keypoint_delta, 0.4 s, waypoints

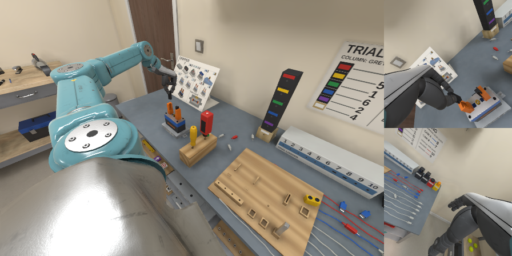R 501 178 -319, 0 100 0, 87 0 49, 96, tips 15 -12 123, 21 106 124, 4 106 125. L -110 342 693, 0 100 0, -73 0 -68, 1, tips 16 -34 124, 17 -55 125, 7 -45 63. Base. Head 61 40. Camera 583, 0 65 76, 100 0 0

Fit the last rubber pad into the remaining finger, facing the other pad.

R500500500t500500500 L495518503503499503496499497t502496499i500504498m500500502
